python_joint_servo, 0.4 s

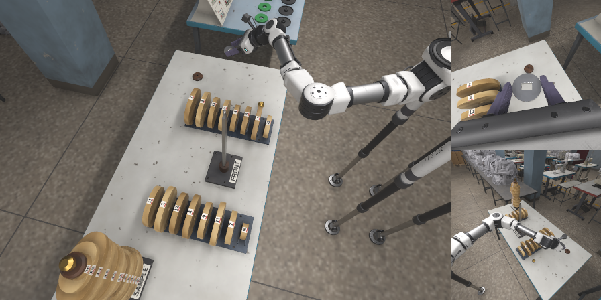R joints -30 86 92 96 -39 -65 110, 915 -188 248, 76 -10 -64, -14 -99 0, 55. Torso joints 672. Base. Camera 706 735 1057, 12 -47 -88, -97 -25 1
arm.servo_j([-0.528, 1.497, 1.609, 1.679, -0.688, -1.134, 1.923])
arm.gripper.move(0.055)
torso.move(0.672)
base.move(0.000, 0.000, 0.000)

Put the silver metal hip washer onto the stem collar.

arm.servo_j([-0.743, 1.577, 1.553, 1.845, -0.790, -1.184, 1.940])
arm.gripper.move(0.045)
torso.move(0.671)
